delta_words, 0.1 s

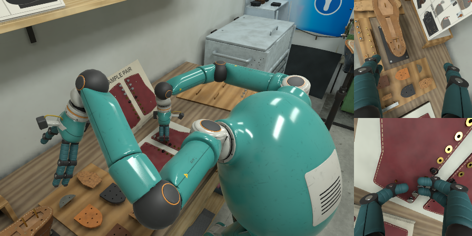R -53 756 909, 0 100 0, -1 0 -100, 17, tips 0 -17 129, 12 16 131, -12 17 132. L -319 482 489, -54 82 -18, -55 -19 81, 126, tips 0 75 145, 12 -74 147, -12 -74 147. Base. Camera 1611, 0 58 81, 100 0 0

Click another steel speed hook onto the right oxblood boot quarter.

R left 2 up 2 near 8 tipaway 0 close 1i500500500m500499499 L right 0 B500500500
